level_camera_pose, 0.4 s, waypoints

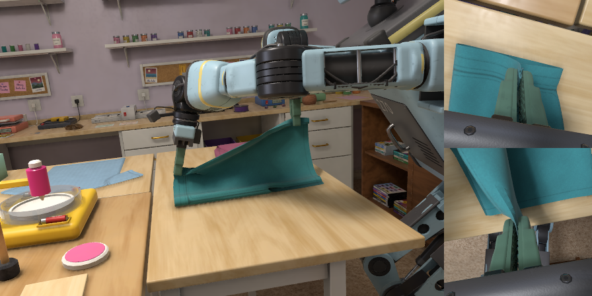R 189 181 1007, 0 100 -6, -14 6 99, 4. L -139 269 926, -24 97 -9, -17 5 98, 5. Base. Camera 1099, -2 23 97, 100 9 0
R547545502500600494486506599004 L465567482476597491483505598005 B500500500

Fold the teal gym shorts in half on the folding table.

R546551509501599486486514598004 L465569483476596485481510598005
